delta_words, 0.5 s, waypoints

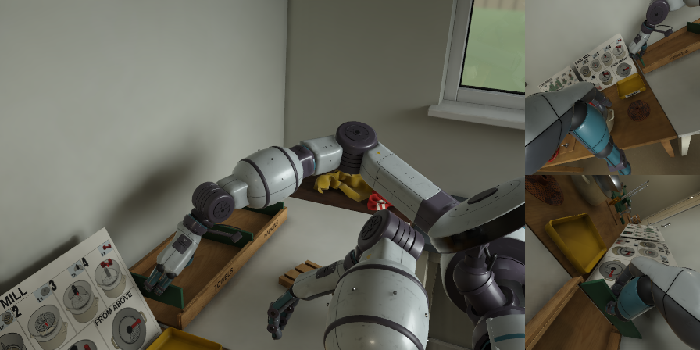R -245 859 1241, -46 86 22, -40 2 -92, 2, tips 21 47 153, 29 69 155, 6 69 155. L 112 714 890, 1 100 0, 98 -1 -22, 119, tips 21 14 152, 30 -130 154, 6 -130 154. Base. Camera 1803, 1 41 91, 100 -1 0

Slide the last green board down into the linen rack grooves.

R down 8 near 3 tipleft 1 close 1t503527489i500483493m500490496 L right 0 B500500500
